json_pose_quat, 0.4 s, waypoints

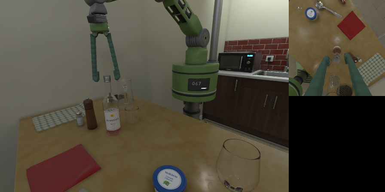R 567 -512 1206, 0 1 -100, 24 -97 -1, 70. Camera 1186 -273 1320, -94 -11 -32, -10 99 -4
{"arm": {"position": [0.567, -0.512, 1.206], "rotation": [0.005, -0.993, -0.119, 0.001], "gripper": 0.070}}

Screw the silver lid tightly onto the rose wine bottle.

{"arm": {"position": [0.568, -0.513, 1.291]}}
